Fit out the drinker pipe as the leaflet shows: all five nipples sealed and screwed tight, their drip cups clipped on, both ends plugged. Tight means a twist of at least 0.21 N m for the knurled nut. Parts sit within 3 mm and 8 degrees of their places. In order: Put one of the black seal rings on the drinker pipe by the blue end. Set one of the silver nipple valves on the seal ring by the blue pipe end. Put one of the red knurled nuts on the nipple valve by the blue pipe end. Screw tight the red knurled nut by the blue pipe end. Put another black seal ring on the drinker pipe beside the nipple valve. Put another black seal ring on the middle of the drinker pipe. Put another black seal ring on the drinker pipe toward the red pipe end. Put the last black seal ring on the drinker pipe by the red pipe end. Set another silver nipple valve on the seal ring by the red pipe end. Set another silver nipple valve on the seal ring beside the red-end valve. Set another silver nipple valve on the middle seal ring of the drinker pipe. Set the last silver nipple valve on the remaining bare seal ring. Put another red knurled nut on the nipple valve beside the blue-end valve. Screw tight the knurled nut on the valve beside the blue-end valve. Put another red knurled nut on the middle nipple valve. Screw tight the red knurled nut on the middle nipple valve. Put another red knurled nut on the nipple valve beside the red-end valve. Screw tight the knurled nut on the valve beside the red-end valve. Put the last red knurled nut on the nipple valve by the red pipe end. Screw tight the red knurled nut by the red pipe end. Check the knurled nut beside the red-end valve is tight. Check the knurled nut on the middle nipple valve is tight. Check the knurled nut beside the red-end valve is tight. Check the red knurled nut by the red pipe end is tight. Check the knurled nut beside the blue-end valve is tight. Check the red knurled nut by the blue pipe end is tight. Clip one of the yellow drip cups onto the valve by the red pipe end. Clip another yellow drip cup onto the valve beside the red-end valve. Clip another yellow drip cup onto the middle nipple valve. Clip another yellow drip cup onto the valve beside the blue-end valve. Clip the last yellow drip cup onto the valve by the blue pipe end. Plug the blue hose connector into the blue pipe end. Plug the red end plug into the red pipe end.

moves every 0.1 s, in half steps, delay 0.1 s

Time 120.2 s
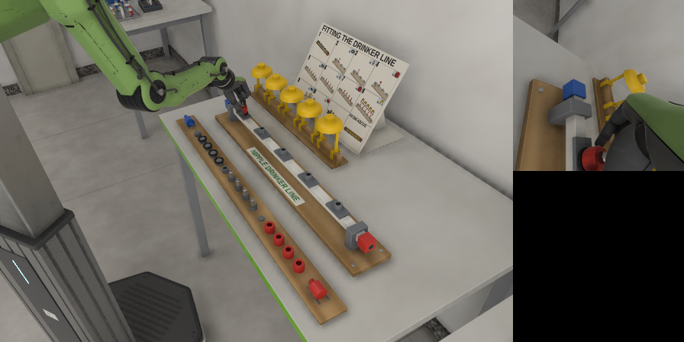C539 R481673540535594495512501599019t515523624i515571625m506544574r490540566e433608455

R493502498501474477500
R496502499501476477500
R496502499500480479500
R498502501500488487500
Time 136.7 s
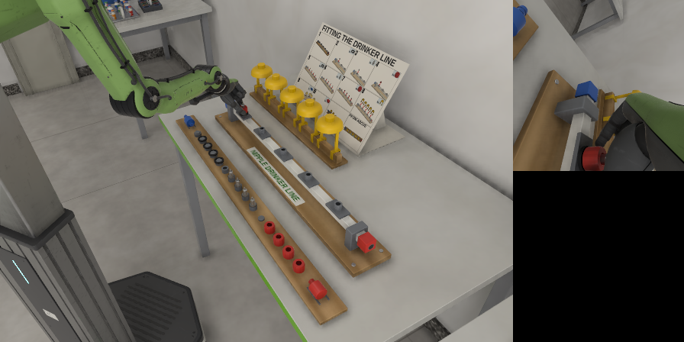C539 R481673540553584505490501599019t515523624i515571625m507544574r490540566e430609451

hold
Rt500503500i500496500
Rt500504500
Ri500495500
Rt500503500i500495500m499500501
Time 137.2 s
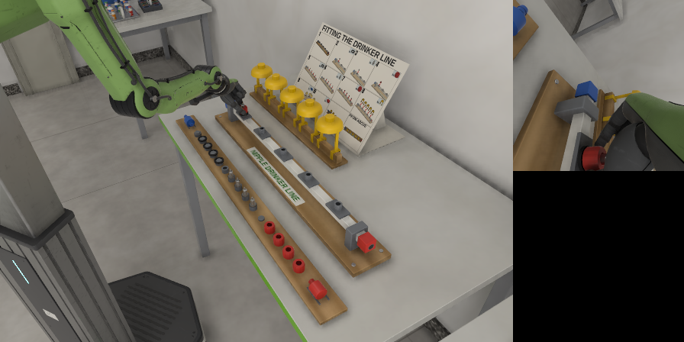C539 R481673540553584505490500599015t515526624i515568625m507544574r490540566e430609451

R500500500501502502500t500499500i500499500
R500500500500506506500t501509498i501490497m500500499r500500499
R501498502498512513500t502520494i503480493m500500497r500500497
R503498501500518519500t503527490i505474489
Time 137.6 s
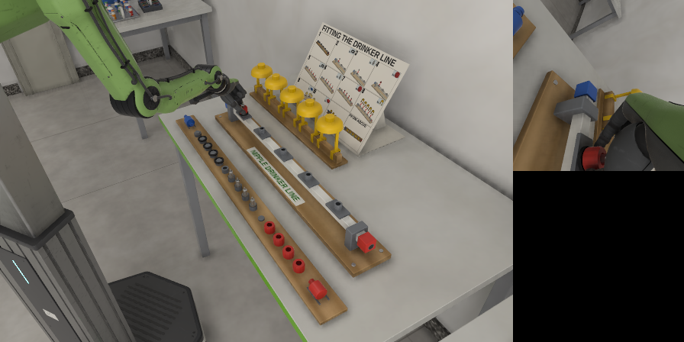C539 R481673540551586504493500600012t515528624i515566625m506543573r490540565e430609451

R503498501500524521500m500500497r500500497
R503498501501524523500t503526491i503474490m500500497r500500497
R500500500501524523500t504527490m500500497
R497500499500526521500t507527490m500500497r500500497
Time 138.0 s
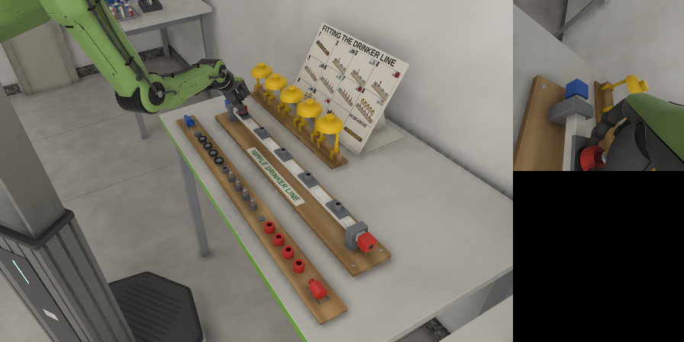C539 R482672540538593497509500600008t511529624i528560624m506544569r490540561e432608454

R497498497500526521500t512529489m500500497
R497498497502526520500t515528489i489481491m500500497r500501497
R497496497503526518500t518526490i490480490m500500497
R497496497505526517500t519526490i489479489r500501498
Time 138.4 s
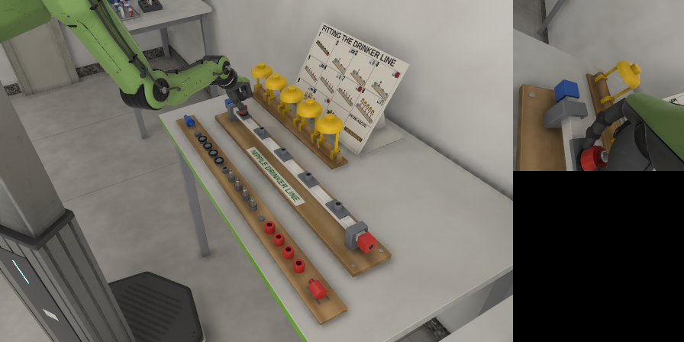C539 R482673540523597494527500596005t507531623i530557624m506544565r490541558e434607456

R499496498505526517500t520527489i494476489m500501498r500501499
R504496499505528517500t514527489i502476490
R502498499507528517500m500501499r499501499
R500496500509528516500t504525490
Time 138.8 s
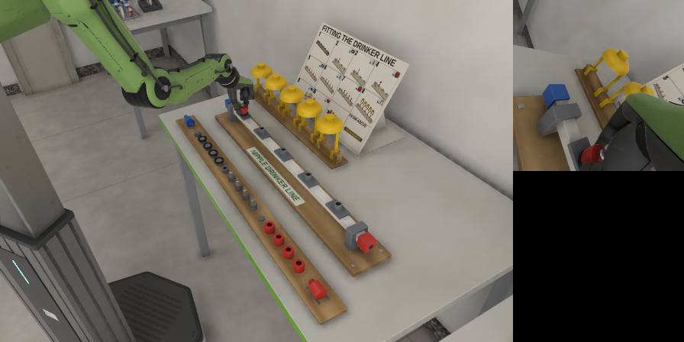C539 R482673540510599494544501590009t523530623i515565625m506545563r490542556e435607457

R498496501511526515500t500524491
R499496503511526515500
R501496502513526515500t499523491
R501496502513528515500
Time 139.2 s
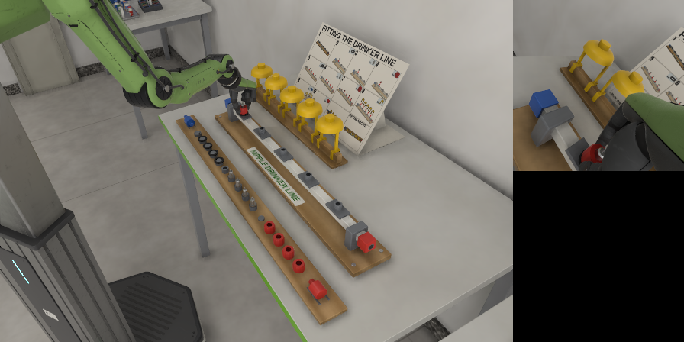C539 R482673540498600500560501580009t523530623i515565625m506545563r489543556e436606456

R500496500515528514500
R500496500514526512500
R500496500516526512500t500524491
R500496500516526512500
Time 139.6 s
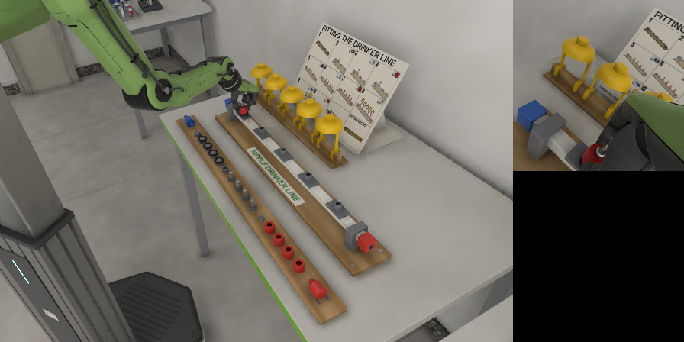C539 R481673539490599510574501567010t521530624i515565625m506545563r489543556e436607454

R502496499519526513500
R501496497519524513500t500525491
R501496497520522511500
R501496497520522511500
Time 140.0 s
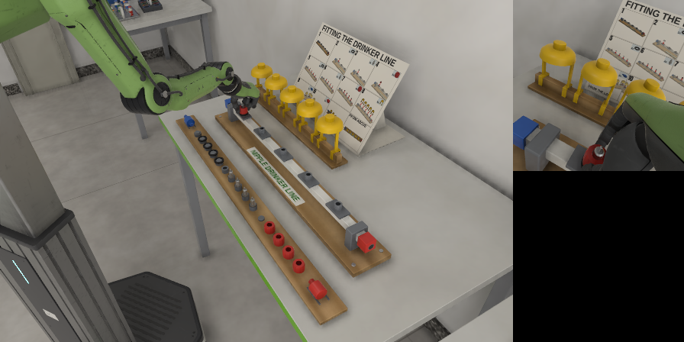C539 R481673540484595525585500553010t519529624i515564625m506545563r489543556e436608451

R501498496520522511500
R501498496519518509500
R501498496517514507500
hold
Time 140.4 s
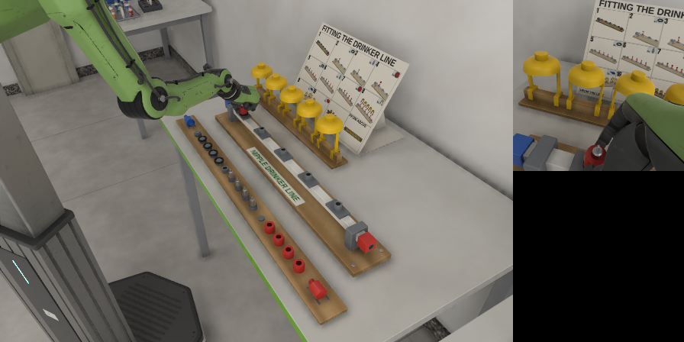C539 R481673540482590540591500541010t517529624i515564625m506545563r489543556e435609448

hold
R500496500502500499500
Rt502526490
hold
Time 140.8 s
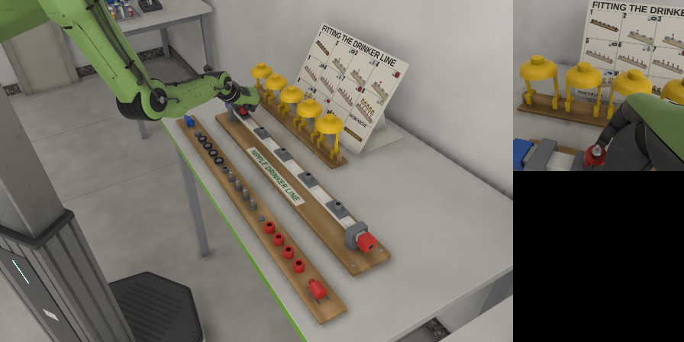C539 R481673540482588543592500539010t517529624i515564625m506545563r489543556e435609447

Rt501520493i503481493
Rt500507498i501493498
Rt500499500i500501500
Rt500498500i500502500
Rt501498500i500503500
Rt501497500i500504500
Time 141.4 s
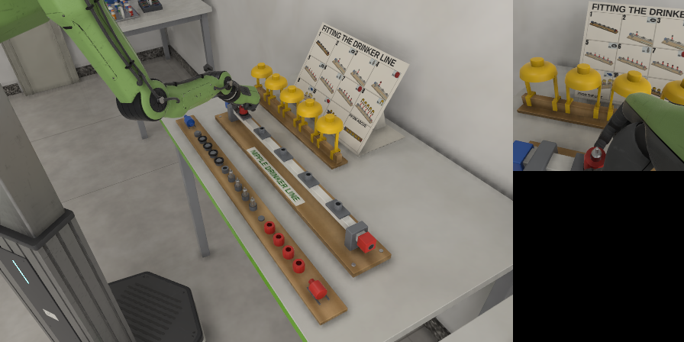C539 R482672540482588544592500539015t517525624i515566625m506545563r489543556e435609446

Rt499496500m500499505r500498504
Rt498498500i500503500m500499506r501497506
Rm500500506r501498508
Rm500500506
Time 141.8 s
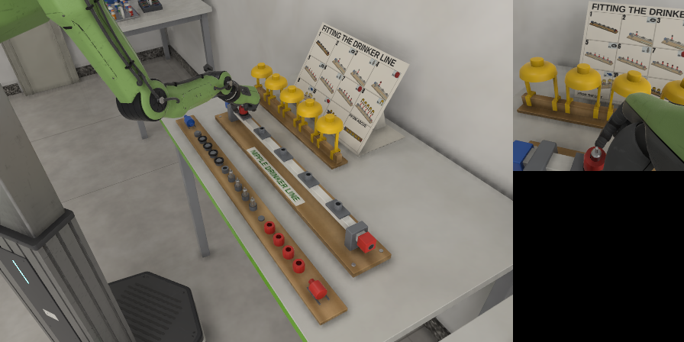C539 R481673540482588544592500539020t516522624i515570625m506544568r490540561e435609446

Rm500500505r500500504
Rm500499503
Rm500500502
R500500500498500501500
R499500503491492497500
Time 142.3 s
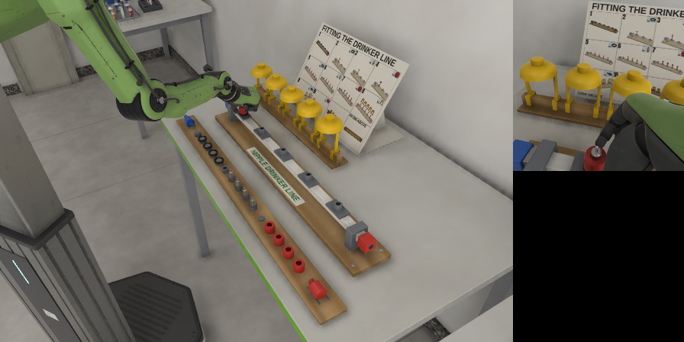C539 R481673540482588544592500539020t515523624i515571625m506543573r490540566e435609446

R499498504482484491500
R499496504477478488500
R499498504475476487500
R498498507477474486500
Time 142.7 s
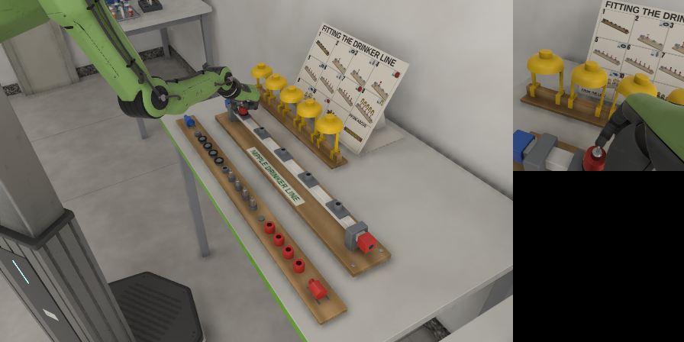C539 R481673540483593533588500547020t515523624i515571625m506543574r490540566e436608449

R498498507477472486500
R497498505479472486500
R497498503483472484500
R496500501485470484500
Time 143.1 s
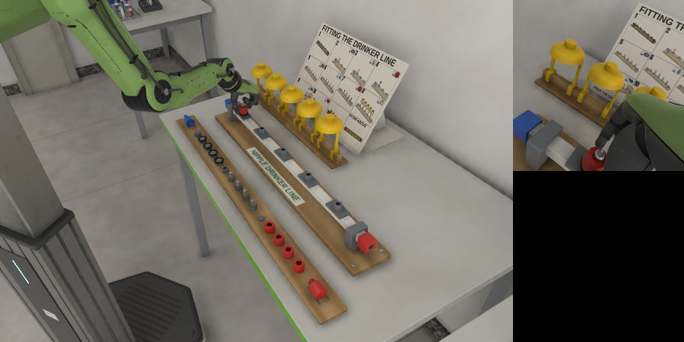C539 R482672540488598514577500563020t515523624i515571625m506543574r490540566e437607454

R497500503485470484500
R497498503485470484500
R497498503486470483500
R497498503488468483500
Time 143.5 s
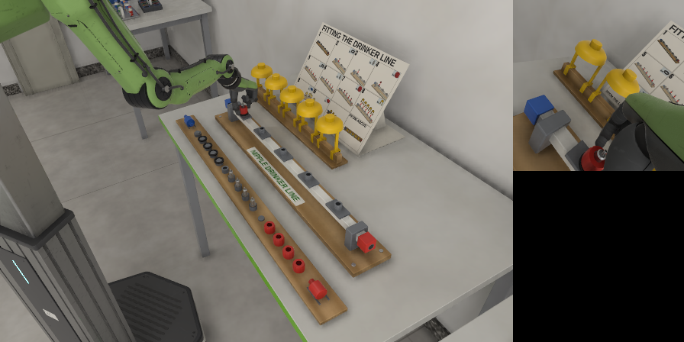C539 R481672540498600502562500578020t515523624i515571625m506543574r490540566e436606456

R494500502488468483500
R494500502490470482500
R494500502492470481500
R496500501493472483500
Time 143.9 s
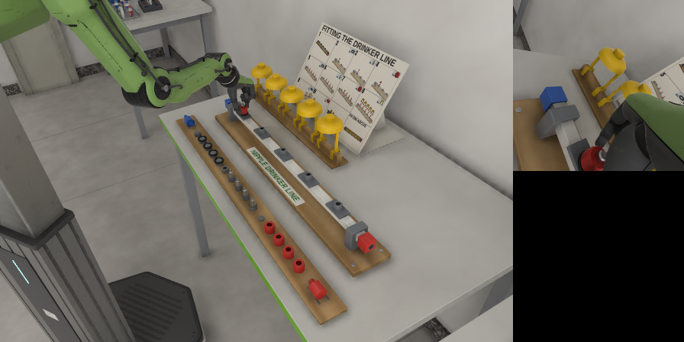C539 R481672540511599494543500590020t515523624i515571625m506543574r490540566e436606457

R496500499493476485500
R497500499497486490500
hold
hold
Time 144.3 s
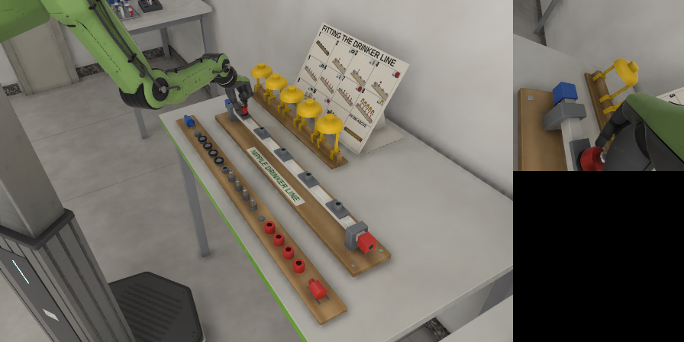C539 R481672540522597493528501596020t515523624i515571625m506543574r490540566e434607456

Rt500504500i500497500
Rt500505500i500496500
Ri500496500
Rt500504500i500496500
Rt500501500i500496500
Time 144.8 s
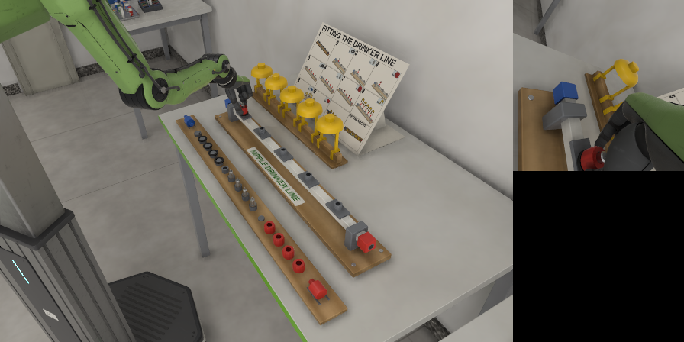C539 R481672540522597493528500596013t516527624i515567625m506543574r490540566e434607456

Ri500499500
Rt501515496i502486496m500500499r500500499
Rt503531488i505472488m500500497r500500497
Rt504540481i507463481
Rm500500497r500500497
Rt506538481m500500497r500500497
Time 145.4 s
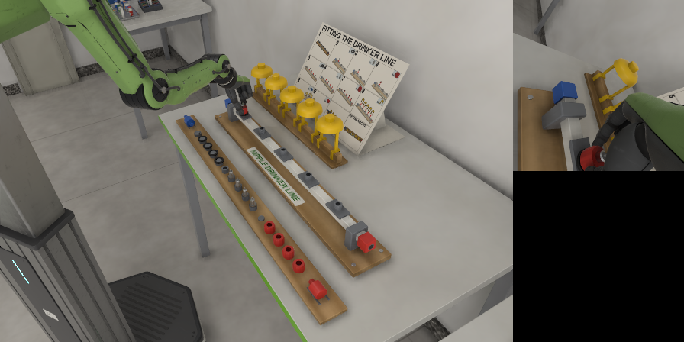C539 R481672540522597493528500596009t515530624i519564625m506544571r490540563e434607456

Rt507538481m500500497
Rt508538481m500500497r500500497
hold
Rm500500497r500501497
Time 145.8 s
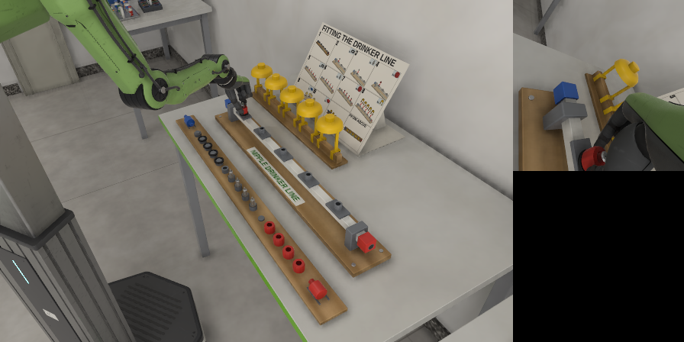C539 R481672540522597493528500596009t514530624i516564625m506544568r490540560e434607456

R501498502
Rm500500497
Rm500501498r500501499
hold
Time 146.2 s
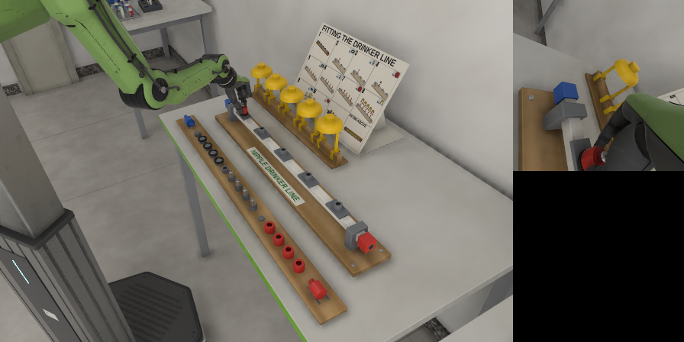C539 R481672540522597493528500596009t514530624i516564625m507544564r490541557e434607456

hold
R501498502501504502500t508538481m500501499r500501499
R503498501502508506500
R502498499502514508500
R502498499503516510500
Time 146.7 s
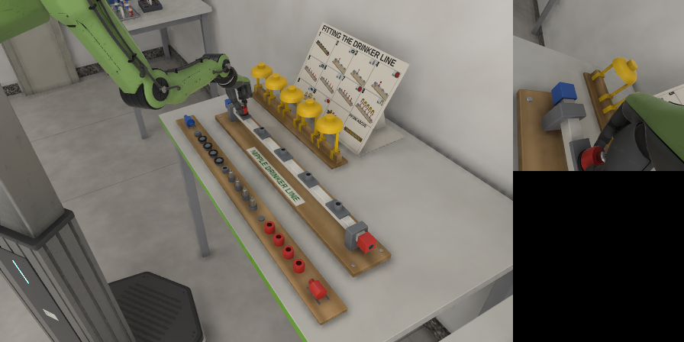C539 R481672540520598493531500595010t515530624i516564624m507545562r490543556e434607456

R502498499504516511500
R502498499505516511500
R502498499505516511500
R502498499505518511500
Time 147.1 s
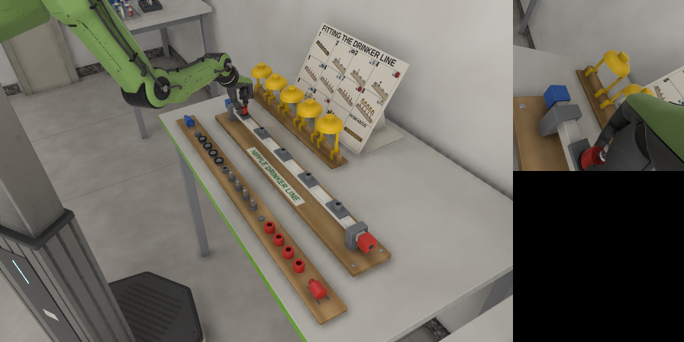C539 R481672540512599494542500591010t515530624i516564625m507545562r490543556e435607457

R502498499505518511500
R502498499505516509500
R502498499507516508500
R502498499507516508500
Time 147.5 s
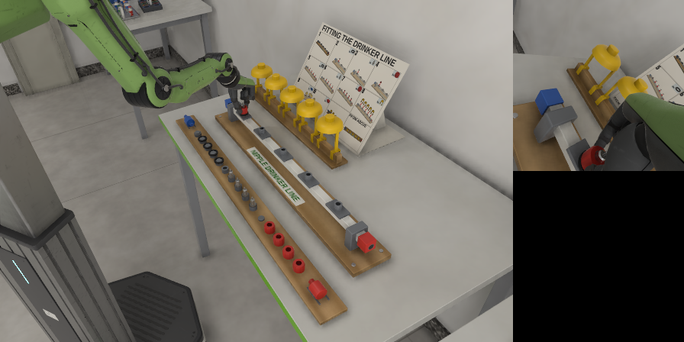C539 R481672540504600497553501585010t515530624i516564625m507545562r490543556e436606457

R502498499507518508500
R502496499507518508500
R502496499507516508500
R502498499507516508500
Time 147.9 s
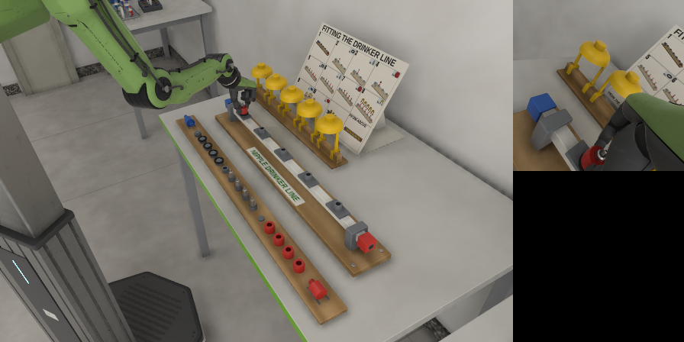C539 R481672540497600502563500578010t516530624i516564625m507545562r490543556e436607456

R502498499506514506500
R502498499506512506500
hold
hold
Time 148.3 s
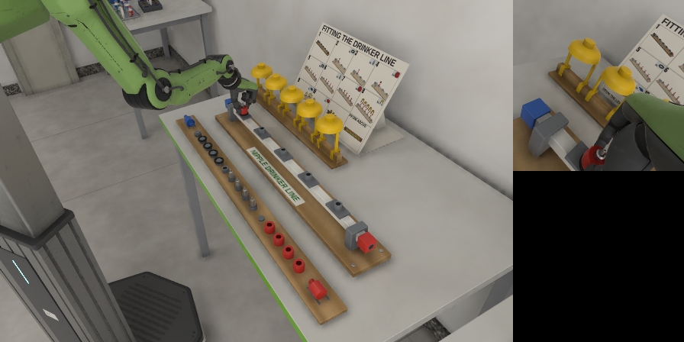C539 R481672540493600506569501572010t516530624i515564624m507545562r490543556e437607455

hold
Rt503521493i503481493
Rt499500500i500499500
Rt500499500i500501500
Rt500498500i500503500
Rt500498499i500504500
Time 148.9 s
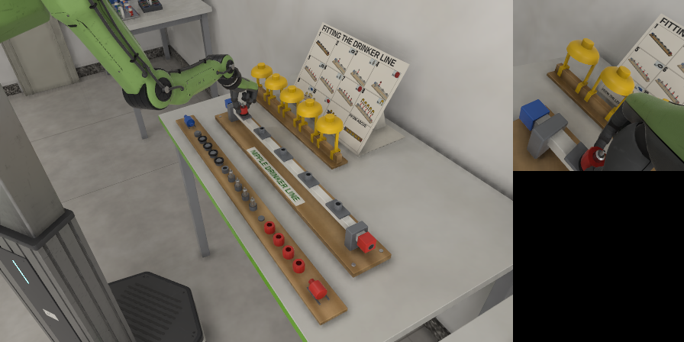C539 R481672540493600506570500572014t516527625i515565625m507545562r490543556e437607455

Rt500495499i500505500m500499503r500499502
Rt500495500i500503501m500499506r500499505
Rt500498500r500499505
Rm500500506r500499506
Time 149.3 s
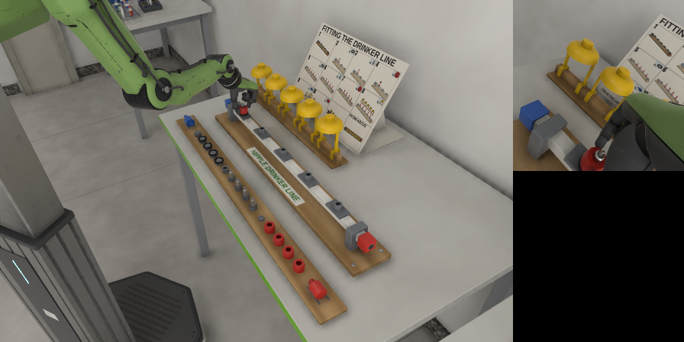C539 R482672540493600507570500572020t516522624i515571625m507544565r490542558e437607455

Rm500500505r500499505
Rm500499504r500499504
Rm500499503
Rm500500502r500500501
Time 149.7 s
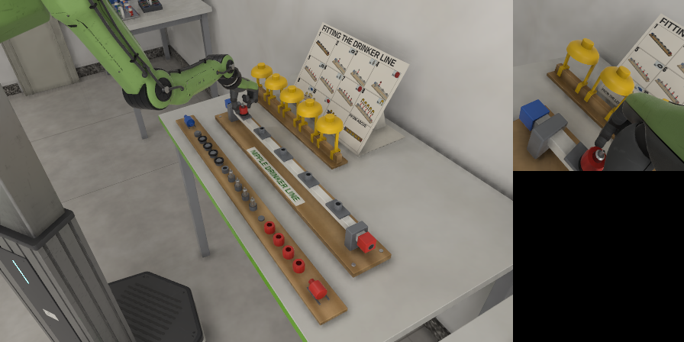C539 R481672540493600506570500572020t516522624i515571626m507544572r490540565e437607455

hold
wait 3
R498500501496490495500
R498500501493482490500
R497500503490476486500
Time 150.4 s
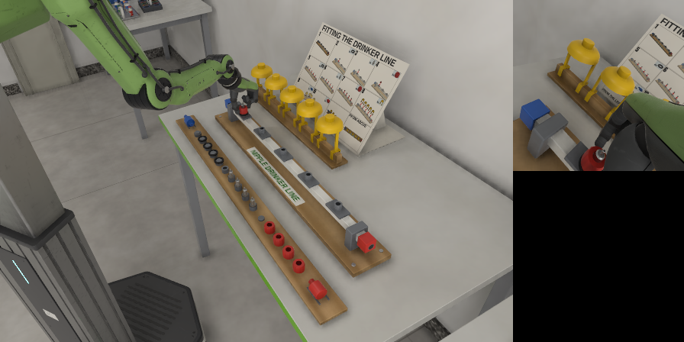C539 R481672540494600505568500573020t516522624i515571626m507544574r490540566e436607455

R497500503487472485500
R495500504489472485500
R496500501491472484500
R496500501491472484500
